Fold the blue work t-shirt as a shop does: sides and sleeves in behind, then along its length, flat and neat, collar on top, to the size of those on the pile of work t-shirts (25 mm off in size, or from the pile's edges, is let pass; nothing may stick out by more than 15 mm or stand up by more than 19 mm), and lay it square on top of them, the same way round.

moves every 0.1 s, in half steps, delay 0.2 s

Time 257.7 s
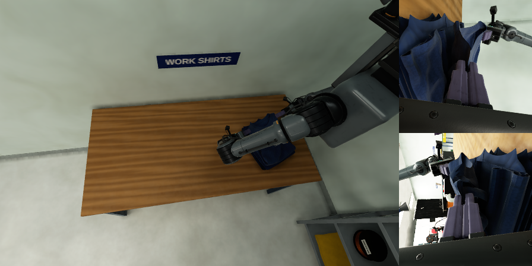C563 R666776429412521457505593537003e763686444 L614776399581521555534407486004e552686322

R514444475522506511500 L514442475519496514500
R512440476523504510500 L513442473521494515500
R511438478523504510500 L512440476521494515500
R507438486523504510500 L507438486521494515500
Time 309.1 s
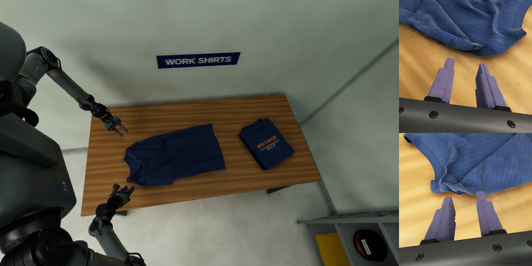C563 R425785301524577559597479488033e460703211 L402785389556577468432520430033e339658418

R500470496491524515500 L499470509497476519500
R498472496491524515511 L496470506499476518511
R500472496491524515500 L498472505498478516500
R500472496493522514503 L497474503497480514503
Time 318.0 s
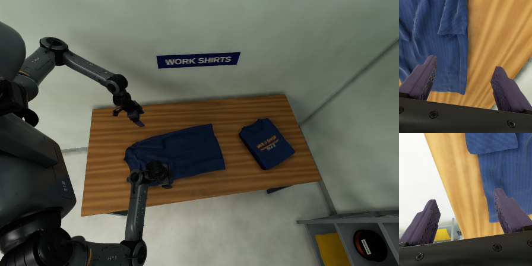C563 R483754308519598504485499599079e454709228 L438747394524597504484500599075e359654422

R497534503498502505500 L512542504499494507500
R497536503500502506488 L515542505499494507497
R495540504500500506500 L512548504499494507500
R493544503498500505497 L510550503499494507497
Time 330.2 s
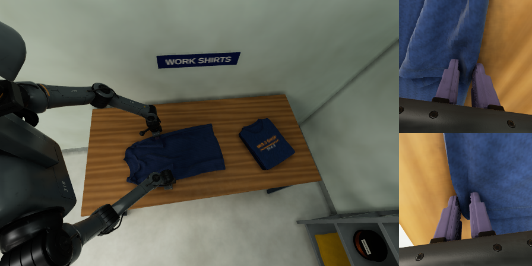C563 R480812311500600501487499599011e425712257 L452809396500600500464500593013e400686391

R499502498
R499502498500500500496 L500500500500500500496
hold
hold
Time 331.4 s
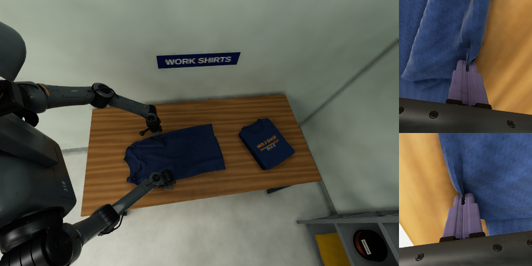C563 R480812311500600501487499599003e425712257 L452809396500600500464500593002e400686391

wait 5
R501492493497502499500 L497490503502498499500
R501480487497504499500 L495480509504496498500
R498472484497504499500 L495474513504496498500
R497470482497506499500 L493470516504496498500e482478531
R500470478497506497500e491506467 L492468518504494498500e483476533
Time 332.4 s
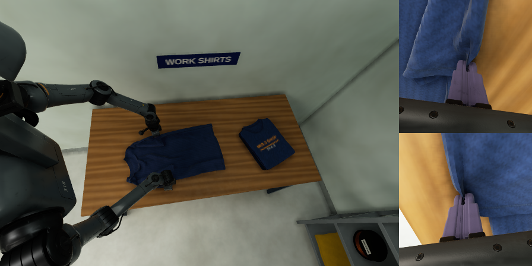C563 R480808309500600499489501599003e423713254 L451805397501600502462498593002e397684395

R499468477497506497500e494508464 L491470519506494498500
R498470473497508499500 L489474520506494498500
R497476471497508499500 L489478522506492498500
R499484470495508498500 L486486525506492500500
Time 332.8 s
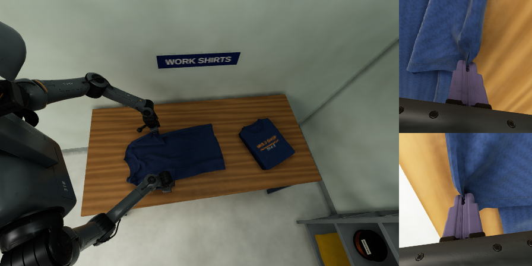C563 R479801304502600497494503600003e420714247 L449798401502600506458495591002e392679402

R497490467495510498500 L485494526506492500500
R496492463497512497500 L483500527506490498500
R495494461497512497500 L481502527507488495500
R495496461496512495500 L480500530507488495500
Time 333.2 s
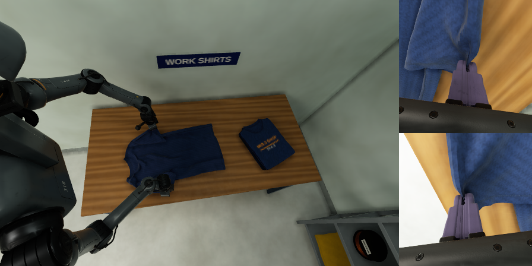C563 R479798296504600494502506600003e419714240 L446796407502599511452492587002e388678405

R497496460496512495500 L478500531507488497500
R494496459497512497500 L478500531507488497500
R493496457495514498500 L475500530506490498500
R491498458495512498500 L475500530505490496500
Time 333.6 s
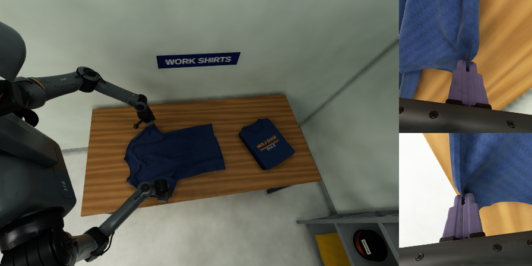C563 R478797288506599491511508599003e417714234 L441796414504599516444489582002e382677408

R494498459497510497500 L476500531507490495500
R494498459497512497500 L475500530506490498500
R495500461497512497500 L476500527506490498500
R495500466497510497500 L478500526506492498500e486492508
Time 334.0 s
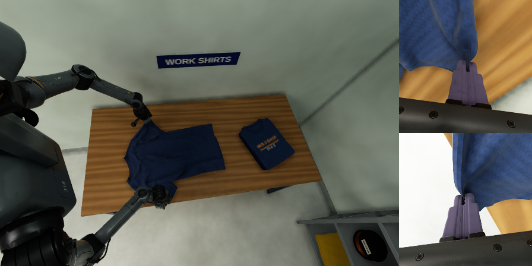C563 R476797278507599488520511597003e414714228 L435796420505598521438487577002e377677410

R493500466497508497500 L478500524506492498500
R494500470497506497500 L483500522504492498500
R496500474497506499500 L483500518504494498500
R498500486499504498500 L492500512
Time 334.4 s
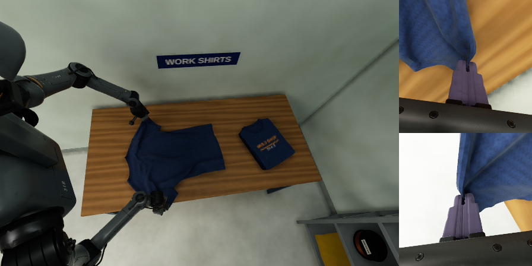C563 R475797271508599485526512596003e412713224 L431797425505597525433485573002e373675411

R498500496 L497500503
hold
hold
hold
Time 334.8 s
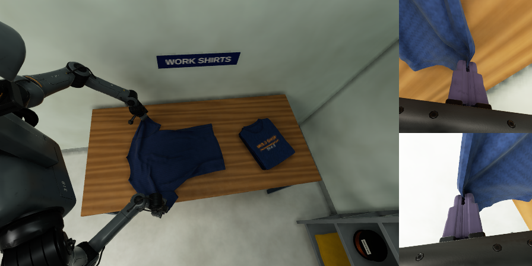C563 R474797269509598484528513595003e411713223 L429796427505596526432485572002e372675411

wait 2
R500506496 L499506503
R499512492 L497512508502498499500
R495516489498502501500 L495516509
R495518489497502499500 L495518509502498499500
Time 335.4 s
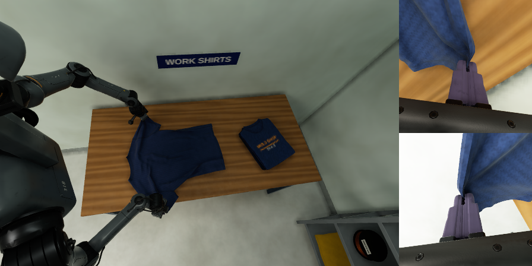C563 R474798268509598484528513595003e410713223 L429798427505596526432484571002e372676411

R499520487499502498500 L496520510502498499500
R498522486499502498500 L495522513504498498500
R497522486 L496524512
R497522486497502499500 L496524510502498499500
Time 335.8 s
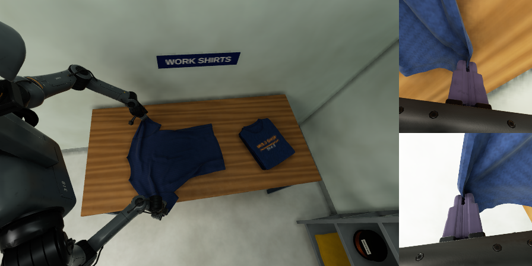C563 R474802266509598483530513595003e408712225 L428802430506596528431484570002e373678409

R497520486 L496520510504498498500
R497518488 L495518509
R497518488499502498500 L495518509502498499500
R498514490 L497514508502498499500
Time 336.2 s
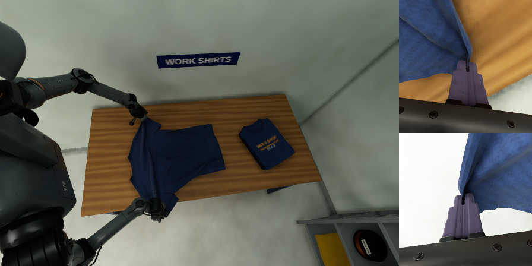C563 R473807263509598482530514594003e407712226 L427807432506595529430483569002e375681406

L500508504
R501502497
L498500501
hold
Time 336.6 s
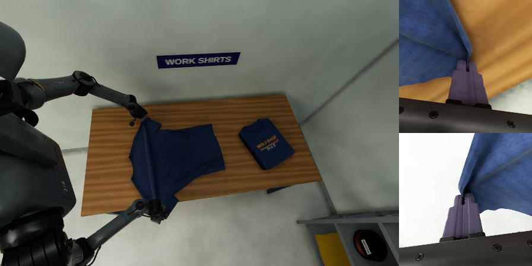C563 R473809262510598482531514594003e406712226 L427809433506595530429483569002e376683405

hold
hold
L501506497
R500500500 L501510493500500500518
L501508493
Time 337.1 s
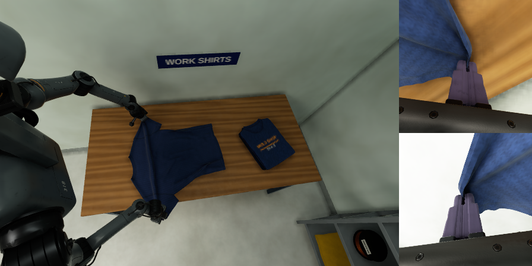C563 R473809262510598482531514594003e406712226 L426809433506595530429483569002e376683405

hold
hold
L502500499500500500515
hold
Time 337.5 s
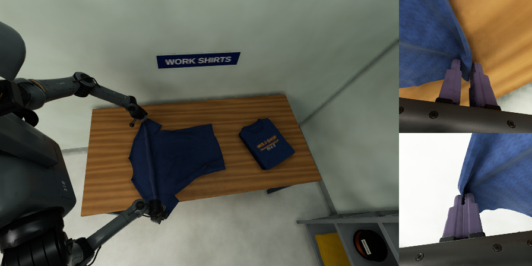C563 R473809262510598482531514594003e406712226 L427810432506595530429483569020e376684404

hold
hold
L499502498500500500503
hold
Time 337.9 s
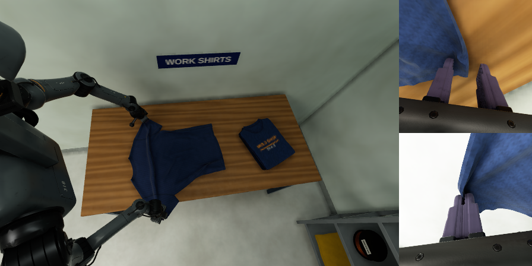C563 R473809262510598482531514594003e406712226 L427810432506595530429483569035e376684404

L499500498
L500484496498502501500
L500466496496504502505e489472526
L499454498495504504500
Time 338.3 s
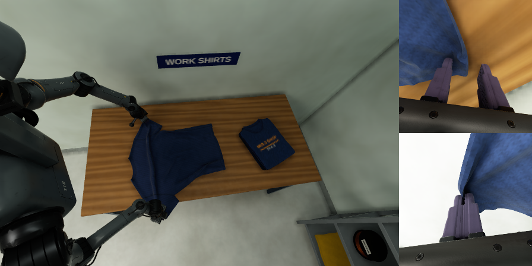C563 R473809261510598482531514594003e406712226 L427809431506595529430483569038e375683405

L498452494495506504503
L499456487493506503500
L498464486493506503504
L501474480494508502500
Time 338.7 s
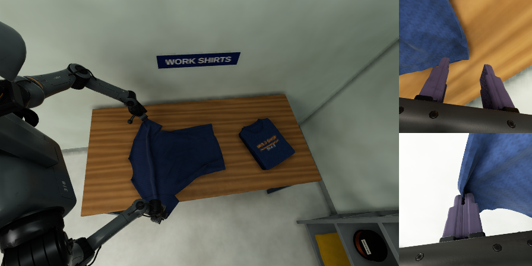C563 R473809262510598482531514594003e406712226 L426799430505597525433485573046e371675411

L501480471495508504506
L502484458493510505500
L502484447493510503506
L501486435494510502500
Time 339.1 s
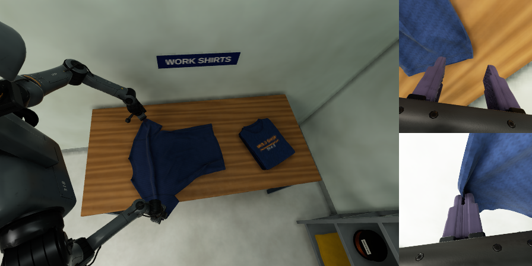C563 R473809262510598482531514594003e406712226 L427794424504598521438486578056e369673413

L502488426494510502506e504498500
L506488415493510503500e512500497
L507488411493510503506e515506494
L503494406493510505500
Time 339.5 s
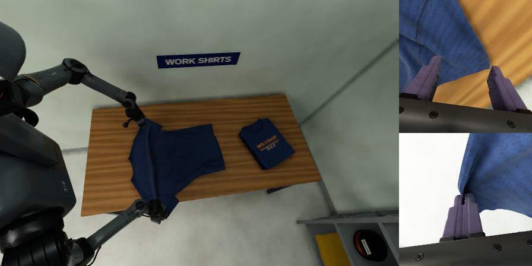C563 R473809262510598482531514594003e406712226 L428790408504599516445489583068e370672414

L503496406493512505505
L506496409493512503500
L506496413493510503504
L503500417494510502500
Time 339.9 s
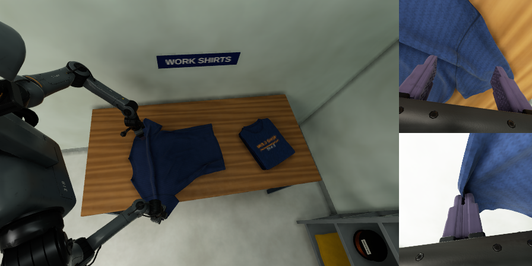C563 R473809262510598482531514594003e406712226 L429789387503599511452492588079e373676411

L503506417494512502504e528520480
L503512417494512502500e533522476
L507514417494510502504e531526470
L504518420496510502500e528528467
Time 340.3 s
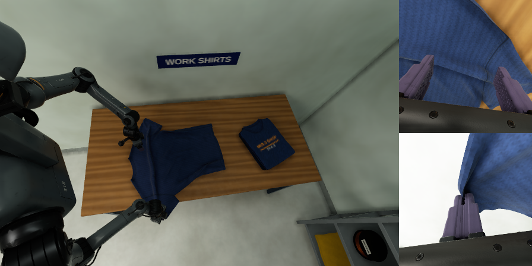C563 R473809262510598482531514594003e406712226 L429790369502600506460495592087e379681406

L504520425496510502500e527528465
L502524432496510502500e525526466
L502526443496510502503
L503528455496508502500
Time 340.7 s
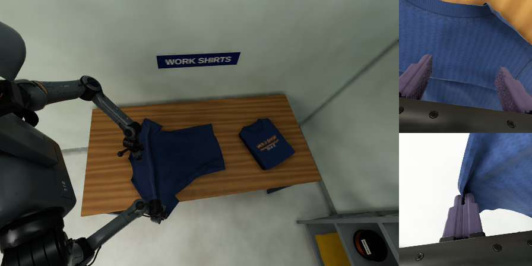C563 R473809262510598482531514594003e406712226 L430795352501600503467497595091e385687398

L503528464496508500500
L501532476
L502538484498502501500
L503544490
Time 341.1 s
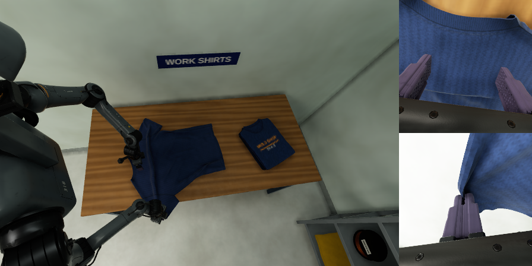C563 R473809262510598482531514594003e406712226 L431801344500600501473500596094e388691392

L501544493
L498530496
L499514498
L500508500
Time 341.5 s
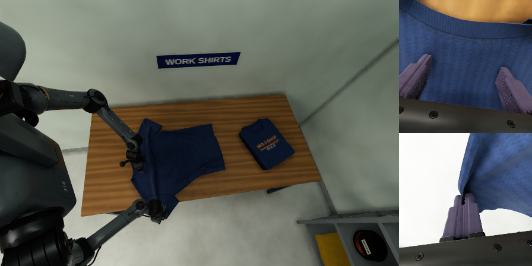C563 R473809262510598482531514594003e406712226 L431810342500600500473500596094e390694387

L500508500
L500508500
L502506499
L502504499
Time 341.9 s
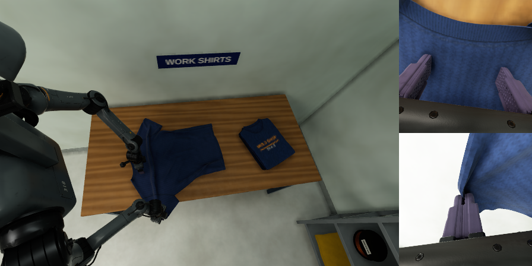C563 R473809262510598482531514594003e406712226 L431812342500600500473500596094e390695386

hold
hold
R497500499 L496502500e503496503
R493500499 L491502499
R488500498 L486502497
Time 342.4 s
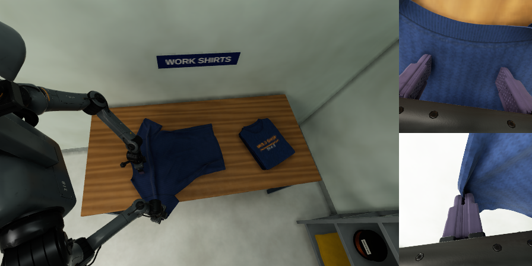C563 R473809262510598482531514594003e406712226 L431812342500600500473500596094e390695386

R488500498 L482502494
R487500499 L481502495
R486500497 L481502497
R484500498 L479502496
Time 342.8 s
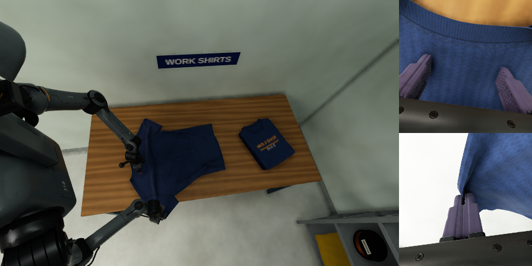C563 R471809261510598482531514594003e405712225 L429812342500600500473500596094e389695387

R484500498 L476502495
R486500497 L476502495
R484500498 L477502496
R484500498 L479502496
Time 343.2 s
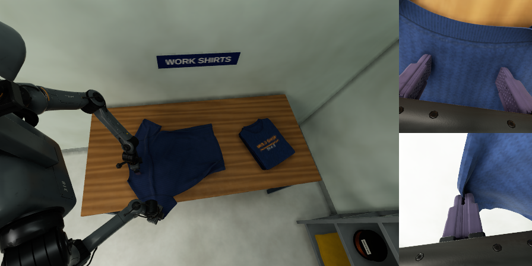C563 R467809261510598482531514594003e402711224 L425812341500600500473500596094e386695388

R484500498 L477502496
R486500497 L478502494
R486500497 L478502494
R486500497 L481502495
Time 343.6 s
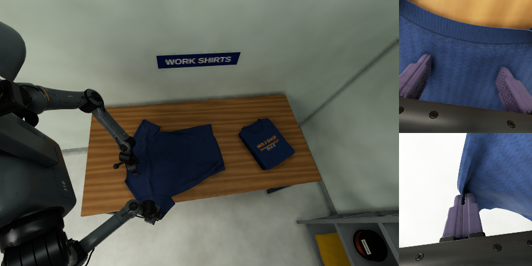C563 R464809261510598482531514594003e400711223 L420812340500600500473500596094e383695389

R487500499 L483502496
R488500498 L484502498
R491500499 L486502497
hold
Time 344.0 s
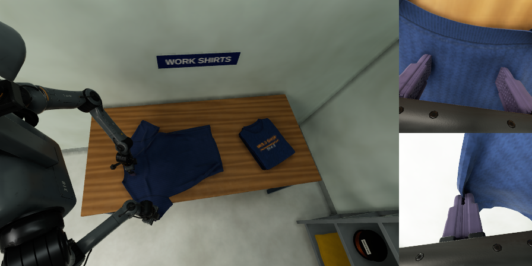C563 R461809260510598482531514594003e399710223 L417812339500600500473500596094e381696390

hold
L497502499
hold
R499498498 L497498499e506496504
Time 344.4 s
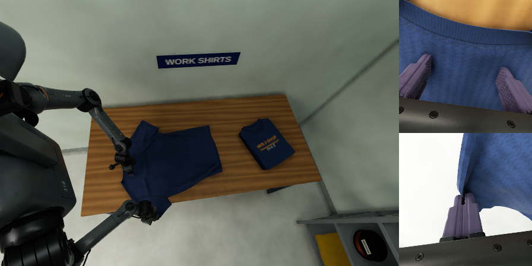C563 R461809260510598482531514594003e398710222 L416812339500600500473500596094e381696390

R500486500503500501500 L496478502e503490514
R499472503504498500500 L499456503e496484523
R497466503504496498500 L500444506
R498464505506496498500 L499442509500502500500
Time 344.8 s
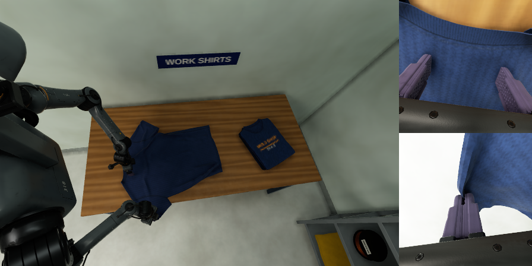C563 R461805260510598484530513594003e397709221 L415807339500600500473500596094e381694393

R499460507506498500500 L496446517500508500500
R497458510506498500500 L494448526500512500496
R498458512506496500500 L490450539501514502500
R496458512508496499500 L484450552501514502493e481456544
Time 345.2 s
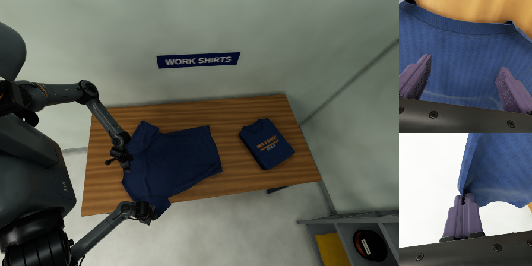C563 R460797262511599488528508596003e395708216 L414795342500600500478500598094e378688400

R498456516508496499500 L479452565500514500500e471446551
R495458519507494497500 L476454574500516500494
R495458524506490498500e523498467 L476456579500516500500
R494456528504488498500e545502462 L477460581500516500496
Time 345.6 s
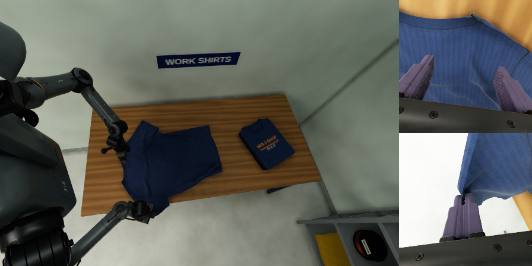C563 R459787266513599495524502597003e393706212 L410784356500600500489500599082e371677410

R494456537503488497500e562508468 L481464581500518500500
R489458546503488497500e579512476 L485468580500520500497
R487460548504486498500e599514483 L486470577501524502500
R488462550504486498500e614510488 L491472573501530502497
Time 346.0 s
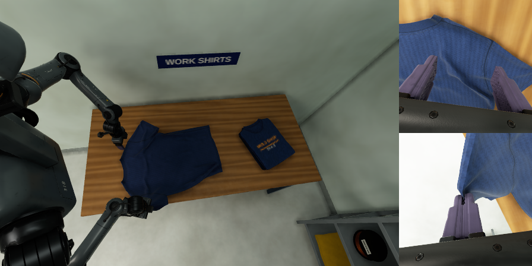C563 R457777273516599499515499599003e407707205 L406775374500600500503500600075e360665418

R488470550504484498500e607504497 L494474570500532500500
R488476550503482501500e583500507 L494476570500530500497
R485478554503482503500 L493476568500528500500
R486478555505480502500 L497478566500528500497
